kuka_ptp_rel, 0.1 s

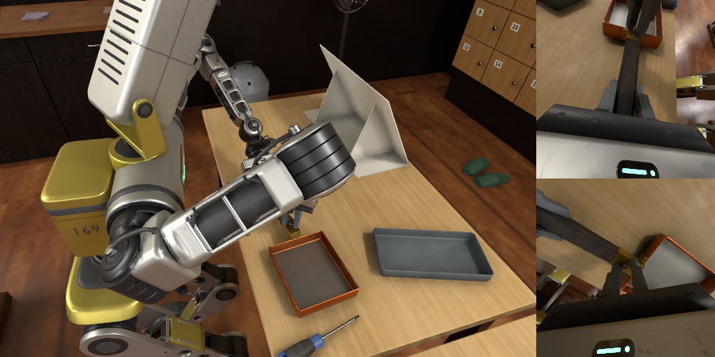R joints 125 2 -127 108 -60 50 27, 345 12 65, 0 1 -100, 83 -55 0, 18. L joints -63 111 26 130 -22 13 -97, 320 133 35, 16 -80 -57, -98 -20 0, 29. Torso joints 295. Base. Camera 177 -550 732, 14 73 -67, 98 -18 1

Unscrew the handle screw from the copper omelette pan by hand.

R: GRIP(12.1)
L: GRIP(0.0)
